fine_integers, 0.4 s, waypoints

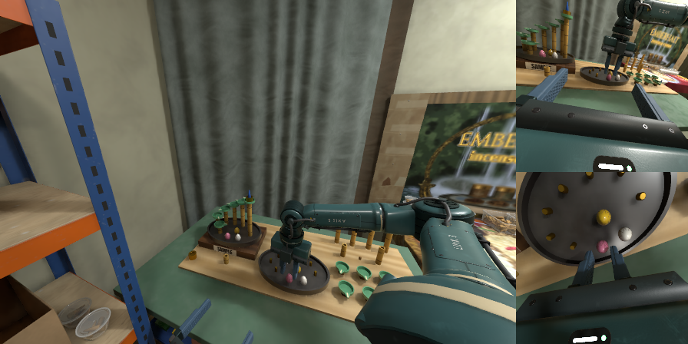R 374 -392 64, 0 -1 -100, -92 -39 0, 28. L 344 -156 111, 33 -94 7, -94 -34 0, 110. Base. Head -38 18. Camera 103 -57 529, 75 -58 -31, -61 -79 0
37378,-39188,6350,26143,-17363,70,2822,34409,-15642,11120,13970,-9817,14945,11000,0,0,0,-6618,3129

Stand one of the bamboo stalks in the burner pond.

39779,-37666,11248,26168,-17301,-37,3322,34381,-15603,11144,14004,-9745,14957,11000,-34,15,-1,-6612,3132
